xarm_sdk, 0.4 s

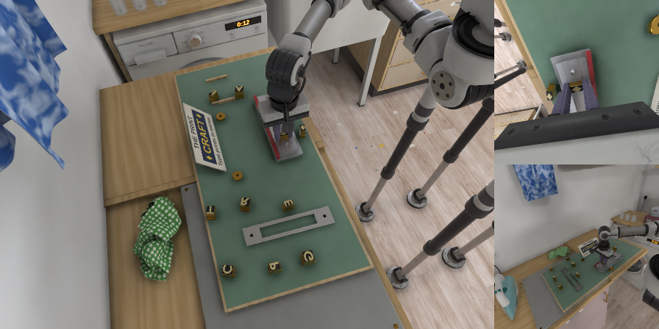R 584 -119 921, 0 0 -100, 100 0 0, 22. Base. Camera 760 387 1624, -7 -53 -84, -96 26 -8
arm.set_servo_cartesian([583.5, -118.8, 921.5, -179.7, 0.1, 90.3])
arm.set_gripper_position(174)
base.move(0.0, 0.0, 0.0)

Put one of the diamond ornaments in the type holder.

arm.set_servo_cartesian([583.2, -117.4, 921.5, -180.0, 0.0, 90.2])
arm.set_gripper_position(290)
base.move(0.0, 0.1, 0.0)
